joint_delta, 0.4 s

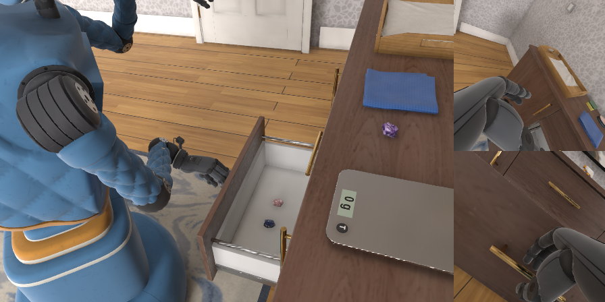R joints 38 -4 -81 68 -40 -109 117, 472 -35 91, 35 -31 -88, 64 -61 47, 32, tips 17 24 124, 26 72 124, 6 71 124, -15 72 121. L joints 58 38 0 141 60 -96 113, 552 190 606, 33 -88 -35, -84 -44 31, 96, tips 17 13 122, 29 -106 124, 6 -107 125, -18 -107 121. Torso joints 105. Camera 238 -830 950, 24 71 -66, 91 -40 -9

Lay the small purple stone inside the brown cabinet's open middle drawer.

R520565497713501538366499t500500500i500499500m500499500r500499500 L501500500500500500500500
